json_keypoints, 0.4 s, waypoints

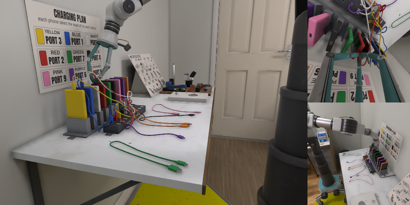R 680 -129 175, 23 32 -92, -7 95 31, 0, tips 0 -6 193, 2 5 199, -4 4 200. Base. Camera 214 562 286, 30 -92 -25, -95 -30 -2
{"arm": {"points": [652.7, -167.4, 285.0, 681.1, -138.4, 171.6, 679.6, -119.5, 177.8], "thumb": [0.0, -6.3, 192.8], "index": [2.1, 5.3, 199.0], "middle": [-3.7, 4.4, 200.0]}, "base": [0.0, 0.0, 0.000]}

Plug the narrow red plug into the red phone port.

{"arm": {"points": [653.2, -167.1, 281.8, 682.8, -170.9, 157.5, 676.6, -87.5, 184.6], "thumb": [0.0, 20.6, 181.6], "index": [-42.9, -24.8, 165.2], "middle": [44.0, -24.9, 165.5]}, "base": [-0.1, 0.0, 0.000]}
